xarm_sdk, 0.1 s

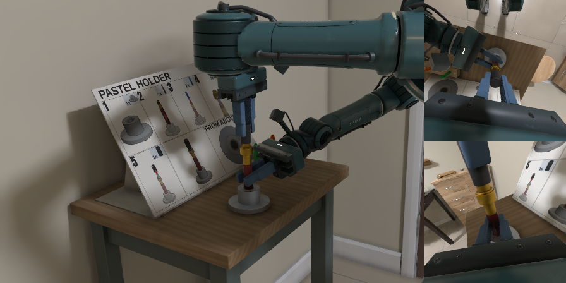R 454 21 65, 48 84 -26, 87 -50 0, 17. L 453 15 174, 0 0 -100, 19 98 0, 21. Base. Camera 29 966 484, 44 -84 -31, -89 -45 -6
right.set_servo_cartesian([454.2, 20.8, 65.5, -179.6, -74.9, 59.8])
right.set_gripper_position(134)
left.set_servo_cartesian([452.8, 15.4, 173.7, -180.0, -0.2, 169.0])
left.set_gripper_position(166)
base.move(0.0, 0.0, 0.0)

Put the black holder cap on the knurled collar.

right.set_servo_cartesian([453.9, 20.6, 65.6, -179.5, -74.8, 59.6])
right.set_gripper_position(90)
left.set_servo_cartesian([451.8, 15.7, 171.7, -180.0, -0.2, 169.0])
left.set_gripper_position(115)
base.move(-0.2, 0.0, 0.0)
